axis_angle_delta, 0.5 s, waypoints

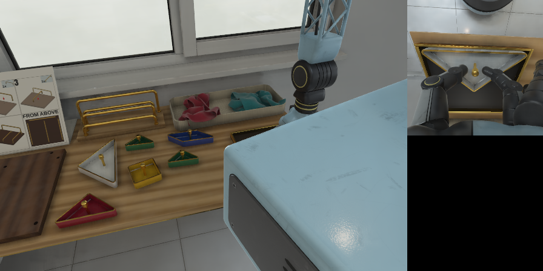R 489 -218 58, 1 2 -100, 25 97 2, 31, tips 0 -28 176, 30 124 157, 0 26 178, -30 124 157. Camera 63 298 611, 72 -35 -60, -46 -89 -4

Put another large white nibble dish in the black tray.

position: 0.1 0.2 4.0; rotation: -0.79 0.43 -0.44 1.1; gripper: 3.4; thumb: 0.0 -0.2 0.0; index: 0.0 0.0 0.0; middle: 0.0 0.2 0.0; ring: 0.0 0.0 0.0
